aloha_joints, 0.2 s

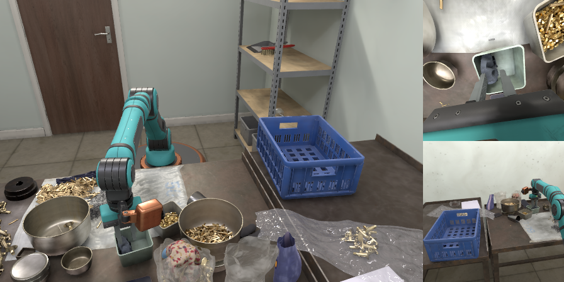R joints 8 42 51 0 87 -20, 1040 -132 833, 0 0 -100, -21 98 0, 29. Camera 1737 -24 1511, -86 18 -47, 20 98 1
[0.134, 0.740, 0.885, 0.000, 1.515, -0.345, 0.26]

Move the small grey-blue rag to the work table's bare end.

[0.134, 0.738, 0.916, 0.000, 1.484, -0.345, 0.26]
